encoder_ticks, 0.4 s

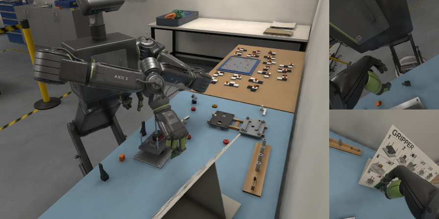R joints 111 15 -115 91 72 -62 85, 562 -18 156, 0 0 -100, 100 -1 0, 0, tips 15 40 123, 24 50 125, 7 52 124, -10 43 56, -22 41 51. L joints 68 21 -63 121 113 -96 -53, 231 21 159, 0 1 -100, 91 41 1, 36, tips 15 -21 124, 23 -72 125, 6 -72 125, -10 -40 66, -21 -39 59. Torso joints 376. Base. Camera 1047 -435 673, -69 53 -50, 61 79 -2
3315,2217,734,3085,2867,1338,3015,0,15,40,123,24,50,125,7,52,124,-10,43,56,-22,41,51,2827,2283,1326,3424,3335,957,1444,36,15,-21,124,23,-72,125,6,-72,125,-10,-40,66,-21,-39,59,376,0,0,2048

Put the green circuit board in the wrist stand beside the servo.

3343,2258,757,3150,2876,1359,2947,0,23,79,99,16,27,112,5,34,113,-10,42,56,-21,41,51,2826,2427,1405,3441,3388,939,1443,16,16,-40,120,23,-61,123,6,-63,123,-10,-40,64,-21,-40,57,376,0,0,2048
